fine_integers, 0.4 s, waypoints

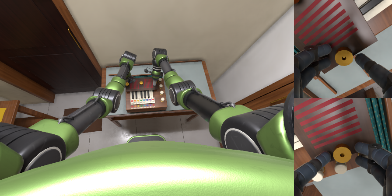R 563 -105 165, 0 -1 -100, 96 -28 1, 36, tips 0 -27 145, 12 26 146, -12 26 147. L 562 109 165, 0 -1 -100, -75 66 -1, 36, tips 0 27 146, 12 -26 147, -12 -25 147. Base. Camera 93 -5 1044, 36 -3 -93, -8 -100 0
56317,-10483,16518,25115,18740,-32,3572,0,-2706,14526,1152,2572,14646,-1151,2581,14677,56241,10887,16490,12870,-28636,154,3585,0,2738,14575,1151,-2568,14667,-1152,-2545,14679,0,0,0

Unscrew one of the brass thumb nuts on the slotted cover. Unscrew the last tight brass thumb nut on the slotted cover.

56228,-10426,16439,31270,3413,17,3581,0,-2692,14528,1151,2526,14670,-1151,2550,14685,56082,10903,16570,-3469,-31267,23,3655,0,2730,14579,1151,-2595,14674,-1152,-2571,14686,-4,15,2
